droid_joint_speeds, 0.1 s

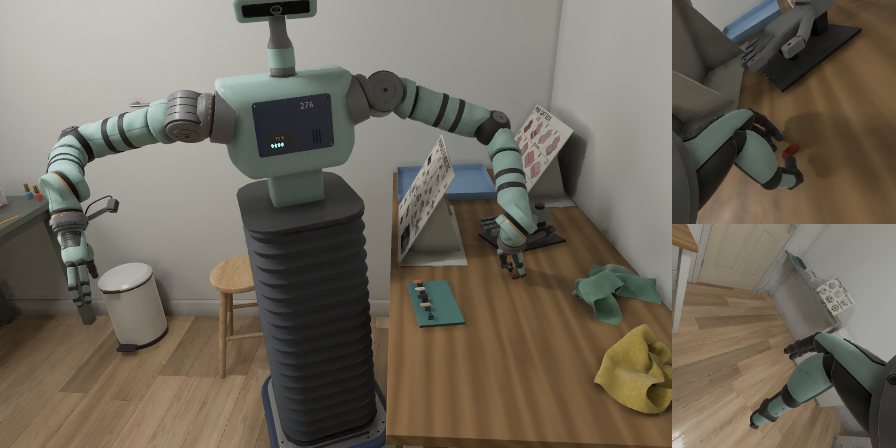R joints -46 70 36 126 84 -59 30, 284 -478 223, 0 0 -100, 100 0 0, 81, tips 13 -10 103, 18 89 104, 3 90 105. L joints 25 70 -56 88 -143 103 -4, 292 493 13, 20 23 -95, 98 -4 20, 15, tips 14 -21 90, 14 -62 92, 5 -36 62. Torso joints 328. Base. Camera 1165 -184 676, -88 21 -42, 27 96 -8

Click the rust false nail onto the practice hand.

[-0.01, -0.01, 0.01, 0.01, 0.00, 0.00, 0.00, 0.00, 0.000, 0.000, 0.000, 0.000, 0.000, 0.000, 0.000, 0.000, 0.000, 0.42, -0.18, -0.46, -0.21, -0.25, 0.60, -0.10, 0.84, 0.000, 0.000, 0.000, 0.000, 0.000, 0.000, 0.000, 0.000, 0.000, 0.000, 0.000, 0.000, 0.00]
